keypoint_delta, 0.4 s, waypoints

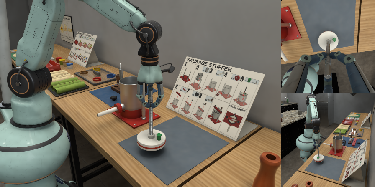R 27 356 734, 0 100 0, -4 0 -100, 7, tips 0 -12 146, 10 7 146, -9 5 145. Base. Camera 566, -1 40 92, 100 3 0

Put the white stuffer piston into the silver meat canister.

R479429530504501522496501480t500526482i467479470m531482472 B500500500
